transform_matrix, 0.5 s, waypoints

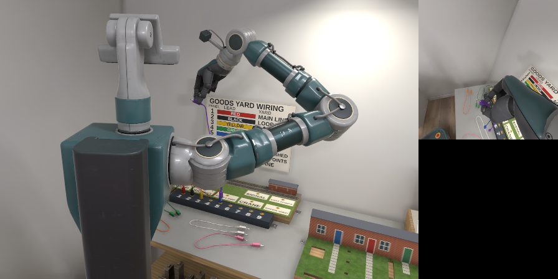R 375 -116 492, -17 31 -94, 87 48 0, 1, tips 16 35 124, 16 56 125, 6 45 63, -10 43 56, -22 42 51. Camera -616 -199 675, 95 4 -30, 5 -100 2
matrix: -0.454 0.875 -0.169 0.375 0.819 0.485 0.308 -0.116 0.352 0.002 -0.936 0.492; gripper: 0.001; thumb: 0.016 0.035 0.124; index: 0.016 0.056 0.125; middle: 0.006 0.045 0.063; ring: -0.010 0.043 0.056; little: -0.022 0.042 0.051

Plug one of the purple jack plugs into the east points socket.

matrix: -0.453 0.875 -0.173 0.373 0.809 0.485 0.332 -0.114 0.374 0.010 -0.927 0.506; gripper: 0.000; thumb: 0.018 0.056 0.116; index: 0.020 0.035 0.115; ring: -0.010 0.044 0.055
